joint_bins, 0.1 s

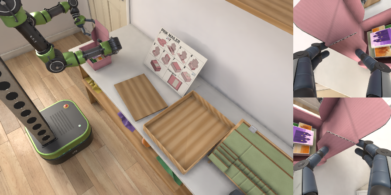R joints 11 7 87 42 -106 -33, 556 -118 173, 49 77 -40, 74 -12 66, 61, tips 0 -41 145, 12 38 146, -12 38 147. L joints 6 8 85 41 -104 -33, 561 83 172, 44 -80 -41, -74 -7 -67, 60, tips 0 40 146, 12 -38 147, -12 -38 147. Torso joints 731. Base. Camera 9 -1153 1089, 40 45 -80, 77 -63 4

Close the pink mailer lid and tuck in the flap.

126 131 123 128 127 124 126 128 128 128 128 128 128 128 128 128 127 132 122 128 126 122 125 128 128 128 128 128 128 128 128 128 128 128 128 128
